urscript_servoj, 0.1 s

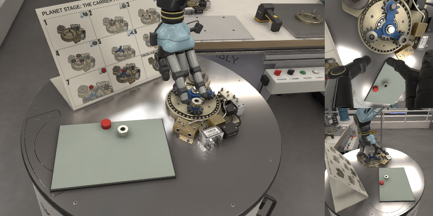R joints -63 47 -27 78 14 61 101, 618 546 108, 6 -11 -99, 43 -89 13, 37, tips 0 -31 175, 30 114 166, 0 28 178, -30 113 166. Torso joints 624. Base. Camera 508 -99 584, 10 73 -67, 99 -8 7
servoj([-1.0991, 0.8169, -0.4691, 1.3659, 0.2411, 1.0609, 1.7572])
rq_move(194)
set_thumb([0.000, -0.031, 0.175])
set_index([0.030, 0.114, 0.166])
set_middle([0.000, 0.028, 0.178])
set_ring([-0.030, 0.113, 0.166])
set_torso([0.624])
set_base([0.000, 0.000, 0.0000])

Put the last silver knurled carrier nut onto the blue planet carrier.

servoj([-1.0741, 0.7216, -0.3908, 1.5124, 0.1756, 0.9497, 1.4607])
rq_move(192)
set_thumb([0.000, -0.032, 0.176])
set_index([0.030, 0.125, 0.157])
set_middle([0.000, 0.029, 0.177])
set_ring([-0.030, 0.123, 0.158])
set_base([0.000, 0.000, 0.0003])
